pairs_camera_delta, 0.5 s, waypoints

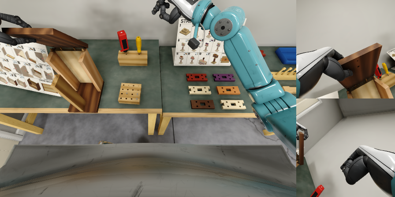R 23 -286 421, -63 -14 76, -45 -73 -51, 0, tips 21 44 80, 18 46 124, 6 44 74. L -397 -216 436, 45 -13 88, -2 99 15, 11, tips 17 -32 124, 21 -57 126, 6 -58 125. Base. Head 0 62. Camera 1480, 0 -47 -88

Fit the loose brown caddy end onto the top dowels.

R: position x=-67 y=+20 z=+21 rotation rx=+1.7 ry=-4.9 rz=-4.5 thumb thumb_x=+0 thumb_y=+0 thumb_z=+0 index index_x=+0 index_y=+2 index_z=+0 middle middle_x=+0 middle_y=+0 middle_z=+0 | L: position x=+1 y=+26 z=+3 rotation rx=+9.7 ry=+0.5 rz=+0.1 grip=-11 thumb thumb_x=+8 thumb_y=-46 thumb_z=-27 index index_x=-2 index_y=+32 index_z=-20 middle middle_x=-1 middle_y=+13 middle_z=-6 | base forward=+0 left=+0 turn_left=+0.0
